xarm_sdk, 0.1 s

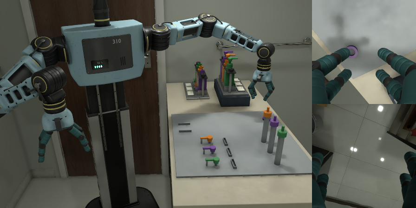R 471 -231 247, 0 0 -100, 0 100 0, 112, tips 19 -66 131, 19 66 131, -19 66 131, -19 -66 131. L 229 691 148, 0 -1 -100, -79 -62 0, 39, tips 19 27 131, 19 -28 131, -19 -27 131, -19 27 131. Base. Camera 1241 -207 720, -85 30 -43, 35 93 -4
right.set_servo_cartesian([470.6, -230.5, 247.2, -180.0, -0.1, 180.0])
right.set_gripper_position(850)
right.move_thumb(18.6, -65.9, 131.2)
right.move_index(18.6, 65.7, 131.2)
right.move_middle(-18.6, 65.7, 131.2)
right.move_ring(-18.6, -65.7, 131.2)
left.set_servo_cartesian([228.6, 690.5, 147.6, 179.8, -0.6, -52.0])
left.set_gripper_position(293)
left.move_thumb(19.0, 27.1, 131.4)
left.move_index(18.6, -27.6, 131.4)
left.move_middle(-18.6, -27.4, 131.2)
left.move_ring(-18.6, 26.9, 131.1)
base.move(0.0, 0.0, 0.0)

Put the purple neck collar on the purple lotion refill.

left.set_servo_cartesian([233.0, 726.7, 107.5, 180.0, -0.2, -52.5])
left.set_gripper_position(294)
left.move_thumb(18.9, 27.2, 131.6)
left.move_index(18.6, -28.0, 131.4)
left.move_middle(-18.6, -27.4, 131.3)
left.move_ring(-18.6, 26.8, 131.2)
